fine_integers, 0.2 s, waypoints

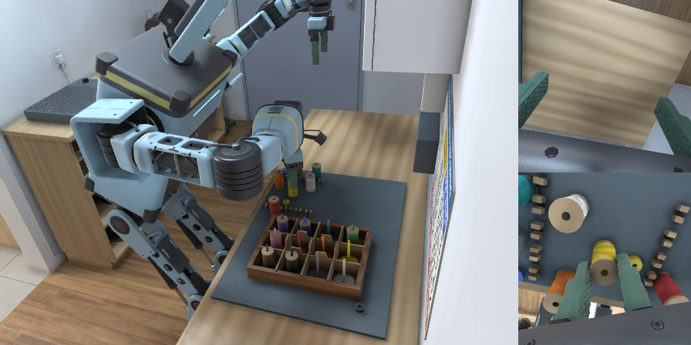R 398 -16 65, 1 0 -100, 45 -89 0, 26. L 401 344 308, 0 0 -100, 0 100 0, 110. Base. Camera 700 -957 751, -33 77 -55, 94 33 -9
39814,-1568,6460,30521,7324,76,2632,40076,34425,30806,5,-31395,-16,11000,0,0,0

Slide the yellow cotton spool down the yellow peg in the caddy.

43367,-5616,11460,30524,7330,82,1758,39994,34420,30883,11,-31421,4,11000,-31,-34,-2
